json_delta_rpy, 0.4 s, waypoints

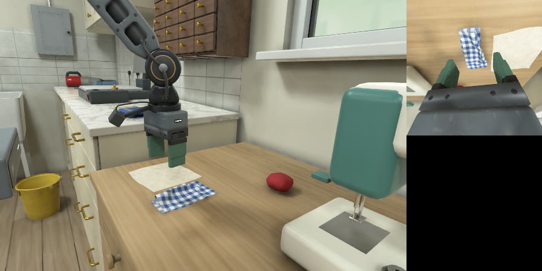R 465 -188 896, 1 -1 -100, -14 99 -1, 70. Camera 251 -648 1080, 54 80 -26, 83 -56 2

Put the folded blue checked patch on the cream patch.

{"arm": {"position": {"x": 35.8, "y": 13.2, "z": -78.9}, "rotation": {"roll": 0.1, "pitch": 0.2, "yaw": 1.3}, "grip": 0.41}}
